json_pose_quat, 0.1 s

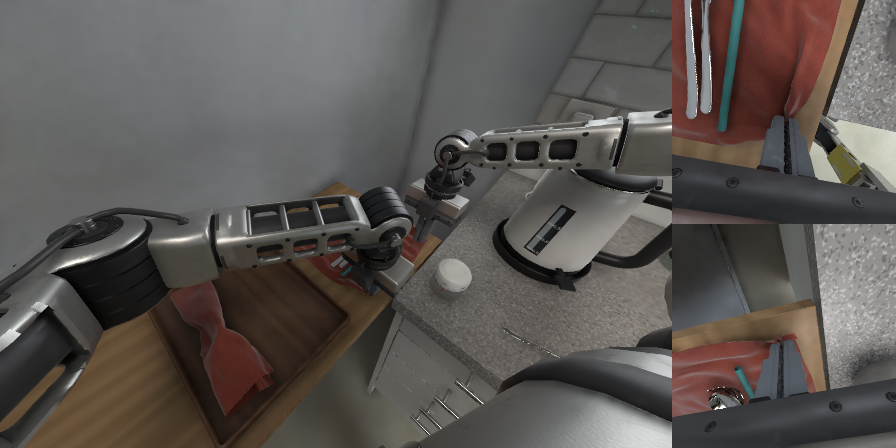R 403 -359 15, -5 12 -99, -92 -40 0, 2. L 326 -191 15, 8 -8 -99, -92 -40 -4, 3. Base. Head -22 45. Camera 115 -30 442, 66 -27 -71, -38 -93 0
{"right": {"position": [0.403, -0.359, 0.015], "rotation": [0.036, -0.834, 0.548, 0.054], "gripper": 0.002}, "left": {"position": [0.326, -0.191, 0.015], "rotation": [0.013, 0.834, -0.548, 0.058], "gripper": 0.003}, "base": [0.000, 0.000, 0.000], "head": [-0.384, 0.785]}

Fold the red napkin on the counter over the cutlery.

{"right": {"position": [0.403, -0.359, 0.014], "rotation": [0.037, -0.834, 0.548, 0.054], "gripper": 0.000}, "left": {"position": [0.326, -0.191, 0.014], "gripper": 0.000}, "head": [-0.383, 0.785]}
